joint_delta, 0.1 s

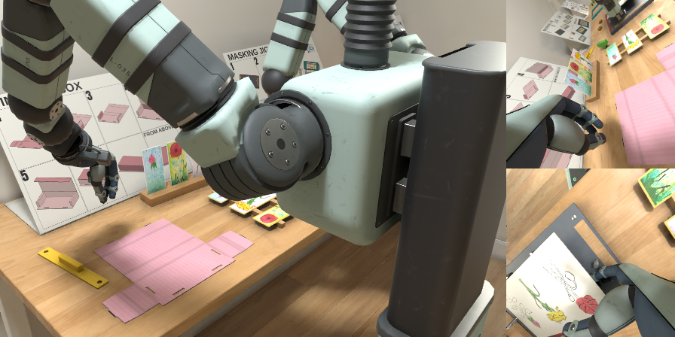R joints 134 1 18 131 47 -9 -82, 339 -317 72, 0 -94 -34, 1 34 -94, 60, tips 12 3 104, 20 75 105, 5 76 105, -8 34 56. L joints 151 27 -8 119 -19 -19 -74, 442 221 122, 0 0 -100, -50 86 0, 4, tips 12 -31 105, 20 -48 106, 5 -48 105, -8 -34 55. Torso joints 681. Base. Camera -272 583 531, 62 -66 -43, -73 -68 0

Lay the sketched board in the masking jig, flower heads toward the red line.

R512517491503493498479520t500488499i500511500m500511500r500500500 L500499501501500501501501t500501500i500500500m500500500r500500500 B500500500
